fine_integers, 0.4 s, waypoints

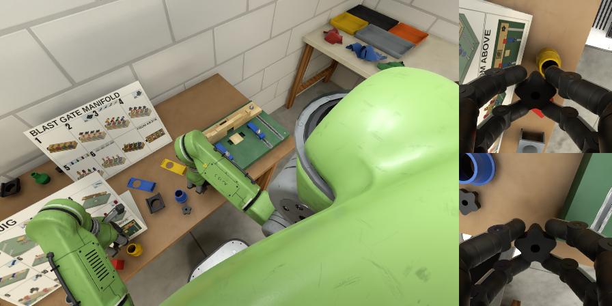R 365 -137 113, 0 0 -100, 33 -94 0, 17, tips 19 -16 146, 18 17 146, -18 12 145, -18 -13 146. L 366 184 140, 0 0 -100, -98 -21 0, 15, tips 18 15 147, 18 -16 147, -18 -13 146, -18 13 146. Base. Camera 84 -41 818, 40 -31 -86, -61 -79 0
36550,-13694,11305,-30957,-5317,42,1658,1915,-1607,14575,1842,1651,14596,-1842,1231,14549,-1842,-1255,14553,36573,18399,13955,24460,-19705,-24,1511,1843,1540,14673,1842,-1571,14678,-1842,-1312,14612,-1842,1332,14583,0,0,0

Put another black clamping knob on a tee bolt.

36548,-13737,11304,-30956,-5317,42,137,1816,-708,14176,1942,252,13990,-1742,710,14379,-1742,-551,14313,36571,18350,13969,24446,-19734,-25,0,1710,393,14236,2042,6,14084,-1642,-118,14122,-1642,326,14250,-14,-11498,-30
